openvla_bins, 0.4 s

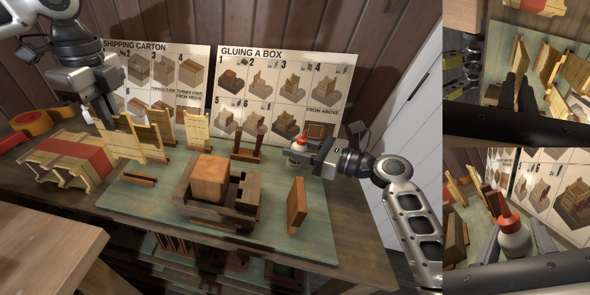R 193 -2 519, -76 -26 60, 63 -52 58, 44. L -225 -52 392, 0 74 67, 24 -65 72, 7. Base. Head 14 42. Camera 432, 0 -74 -67

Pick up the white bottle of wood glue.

129 143 141 128 128 128 102 128 128 128 128 128 128 0 128 128 128 128 128
